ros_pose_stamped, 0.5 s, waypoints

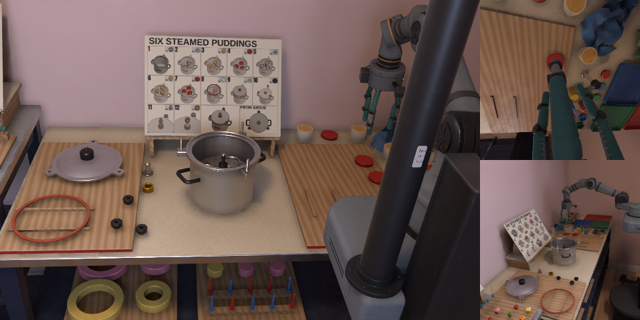R 697 -121 158, 6 -4 -100, 77 -63 8, 75. Base. Camera -600 474 864, 83 -12 -54, -10 -99 7
pose: {position: {x: 0.6969, y: -0.1206, z: 0.1579}, orientation: {x: 0.903, y: 0.429, z: 0.019, w: 0.034}}
gripper: {position: 0.0749}
base: {forward: 0.0000, left: 0.0000, turn_left: 0.000}

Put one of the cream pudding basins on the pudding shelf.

pose: {position: {x: 0.7204, y: -0.2015, z: 0.1250}, orientation: {x: 0.834, y: 0.551, z: 0.022, w: 0.036}}
base: {forward: 0.0000, left: 0.0001, turn_left: 0.000}
